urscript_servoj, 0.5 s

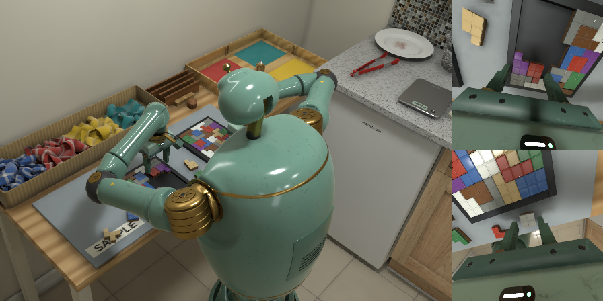R joints 90 72 -86 142 -133 106 41, 349 -271 47, -1 0 -100, -9 -100 0, 40. L joints 81 12 -72 97 119 -133 -53, 477 12 51, 0 0 -100, 0 100 0, 70. Torso joints 224. Base. Camera -439 812 1215, 46 -59 -67, -73 -67 9
servoj([1.5647, 1.2631, -1.5091, 2.4699, -2.3213, 1.8432, 0.7124]) # right
rq_move(163) # right
servoj([1.4211, 0.2174, -1.2488, 1.6938, 2.0704, -2.3142, -0.9249]) # left
rq_move(93) # left
set_torso([0.224])
set_base([0.000, 0.000, 0.0000])

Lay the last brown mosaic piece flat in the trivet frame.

servoj([1.3934, 0.2190, -1.2501, 1.6989, 2.0364, -2.3038, -0.9354]) # left
set_base([0.000, 0.000, -0.0003])
